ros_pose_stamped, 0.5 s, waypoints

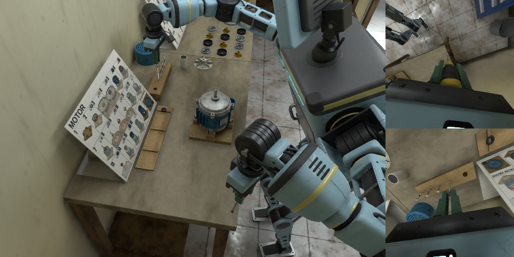R 617 -392 153, 0 0 -100, 42 91 0, 8. L 393 351 257, 0 0 -100, 77 64 0, 29. Base. Camera 559 726 927, -6 -67 -74, -100 9 1
right_pose: {position: {x: 0.6174, y: -0.3922, z: 0.1535}, orientation: {x: 0.216, y: 0.976, z: -0.001, w: 0.002}}
right_gripper: {position: 0.0078}
left_pose: {position: {x: 0.3929, y: 0.3509, z: 0.2566}, orientation: {x: -0.422, y: -0.907, z: 0.000, w: 0.001}}
left_gripper: {position: 0.0290}
base: {forward: 0.0000, left: 0.0000, turn_left: 0.000}

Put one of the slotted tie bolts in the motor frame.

right_pose: {position: {x: 0.5666, y: -0.2350, z: 0.2441}, orientation: {x: 0.163, y: 0.987, z: -0.002, w: 0.002}}
right_gripper: {position: 0.0000}
left_pose: {position: {x: 0.3931, y: 0.3507, z: 0.2570}, orientation: {x: -0.422, y: -0.907, z: 0.000, w: 0.001}}
left_gripper: {position: 0.0000}
base: {forward: -0.0001, left: 0.0000, turn_left: 0.000}
